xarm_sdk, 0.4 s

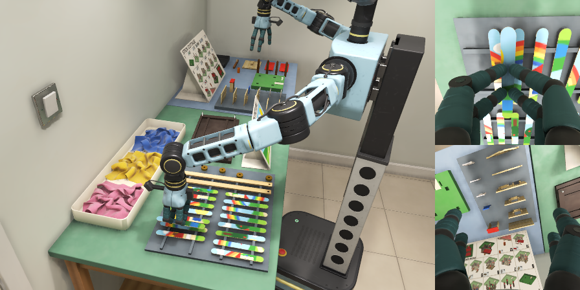R 495 -251 321, 0 0 -100, 0 100 0, 112, tips 19 -66 131, 19 66 131, -19 66 131, -19 -66 131. L 352 671 67, 0 0 -100, 29 -96 0, 1, tips 19 9 129, 19 -8 129, -19 -8 129, -19 9 130. Base. Camera -69 1231 798, 39 -74 -56, -88 -48 2
right.set_servo_cartesian([495.1, -251.4, 321.0, -179.9, -0.2, 180.0])
right.set_gripper_position(850)
right.move_thumb(18.6, -65.8, 131.2)
right.move_index(18.6, 65.7, 131.2)
right.move_middle(-18.6, 65.7, 131.2)
right.move_ring(-18.6, -65.7, 131.2)
left.set_servo_cartesian([352.2, 670.6, 67.3, -179.8, 0.0, 16.6])
left.set_gripper_position(9)
left.move_thumb(18.7, 9.1, 129.4)
left.move_index(18.6, -8.3, 129.4)
left.move_middle(-18.6, -8.3, 129.4)
left.move_ring(-18.6, 9.1, 129.6)
base.move(0.0, 0.0, 0.0)

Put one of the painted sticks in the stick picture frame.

right.set_servo_cartesian([495.1, -251.7, 320.9, -180.0, -0.1, 180.0])
left.set_servo_cartesian([389.6, 574.6, 75.2, -179.8, 0.1, 17.0])
left.set_gripper_position(0)
left.move_thumb(18.7, -1.4, 123.9)
left.move_index(18.6, 9.1, 119.9)
left.move_middle(-18.6, 9.1, 119.9)
left.move_ring(-18.6, -9.9, 119.6)
base.move(0.1, 0.0, 0.0)
